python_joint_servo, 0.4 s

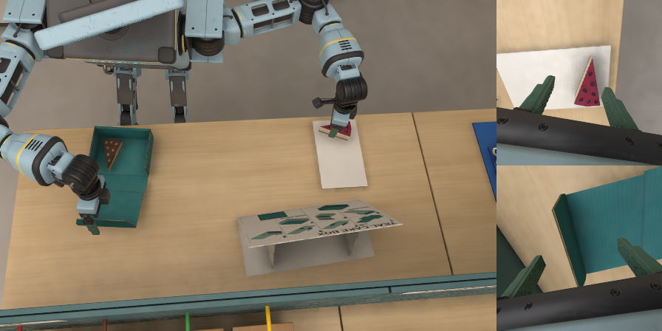R joints 121 18 -88 89 76 -88 -18, 580 -44 872, 24 0 -97, -97 1 -24, 110. L joints 112 116 -85 101 94 -85 63, 246 672 856, 0 -1 -100, -98 21 0, 72. Torso joints 333. Base. Camera 904 338 2090, -37 4 -93, -2 100 5
right.servo_j([2.119, 0.308, -1.531, 1.551, 1.329, -1.529, -0.316])
right.gripper.move(0.110)
left.servo_j([1.952, 2.031, -1.487, 1.763, 1.641, -1.479, 1.094])
left.gripper.move(0.072)
torso.move(0.333)
base.move(0.000, 0.000, 0.000)

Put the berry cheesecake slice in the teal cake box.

right.servo_j([2.121, 0.308, -1.530, 1.550, 1.330, -1.531, -0.316])
left.servo_j([1.944, 2.031, -1.579, 1.646, 1.646, -1.381, 1.124])
